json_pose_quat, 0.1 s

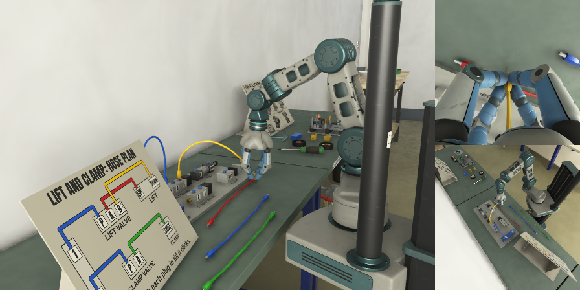R 494 -49 49, 5 6 -100, -11 99 6, 9, tips 0 -14 155, 14 0 156, 0 14 156, -13 0 155. Base. Camera -464 916 521, 74 -62 -26, -65 -76 -3
{"arm": {"position": [0.494, -0.049, 0.049], "rotation": [0.026, -0.053, 0.998, 0.029], "gripper": 0.009, "thumb": [0.000, -0.014, 0.155], "index": [0.014, 0.000, 0.156], "middle": [0.000, 0.014, 0.156], "ring": [-0.013, 0.000, 0.155]}, "base": [0.000, 0.000, 0.000]}

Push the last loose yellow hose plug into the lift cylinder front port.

{"arm": {"position": [0.530, -0.046, 0.072], "rotation": [0.052, -0.057, 0.995, 0.059], "gripper": 0.000, "thumb": [0.000, 0.005, 0.143], "index": [-0.017, 0.000, 0.133], "middle": [0.000, -0.017, 0.133], "ring": [0.017, 0.000, 0.133]}}
